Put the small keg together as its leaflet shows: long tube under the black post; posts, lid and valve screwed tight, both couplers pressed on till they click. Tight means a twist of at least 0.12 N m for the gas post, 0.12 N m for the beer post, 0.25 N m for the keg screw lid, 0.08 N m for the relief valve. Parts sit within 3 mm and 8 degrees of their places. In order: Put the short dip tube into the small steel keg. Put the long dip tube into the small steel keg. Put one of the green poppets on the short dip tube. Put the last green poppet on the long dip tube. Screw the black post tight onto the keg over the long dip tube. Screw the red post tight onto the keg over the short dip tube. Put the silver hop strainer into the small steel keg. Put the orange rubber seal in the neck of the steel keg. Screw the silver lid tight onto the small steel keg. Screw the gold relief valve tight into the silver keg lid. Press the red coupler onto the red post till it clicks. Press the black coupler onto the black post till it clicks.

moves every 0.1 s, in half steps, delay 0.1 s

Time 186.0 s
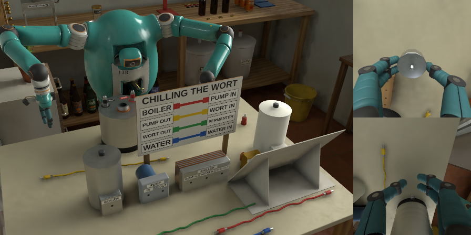C533 R367726581500600500451500587021t500480646i512519647m488518646e319652637 L536757639500600500557500418052t500535645i512466646m488467646e563670703

L416438480500482500500
L416438480501482501500
L417440479500482503500
L419440477499482501500e466470455
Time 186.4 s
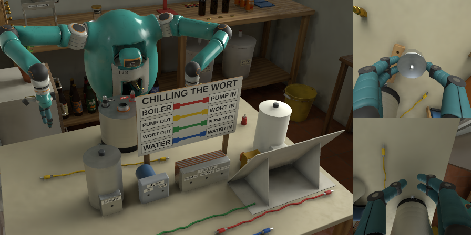C533 R367726581500600500451500587021t500480646i512519647m488518646e319652637 L519743634500600500568500427051t500535645i512466646m488467646e559666695

L423440479500482500500e462468453
L423436479501482501500e461468455
L423438482501482501500
L424434480499482501500
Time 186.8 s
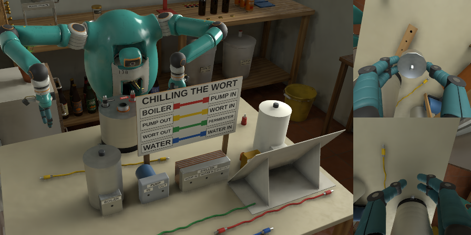C533 R367726581500600500451500587021t500480646i512519647m488518646e319652636 L502730630500600499577500437051t500535645i512466646m488467646e551659685

L423434479499482501500
L420436476500480500500
L420440476500482500500
L419442475499482501500
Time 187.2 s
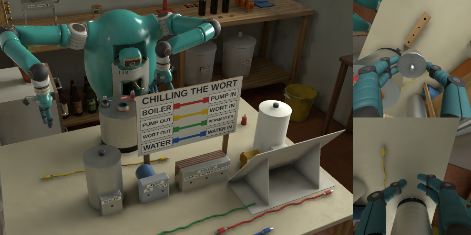C533 R367726581500600500451500587021t500480646i512519647m488518646e319652637 L485716625499600499586500448051t500535645i512466646m488467646e541652676

L420446476499482501500
L417452476500482500500
L412468473500482500500
L406488470499482501500
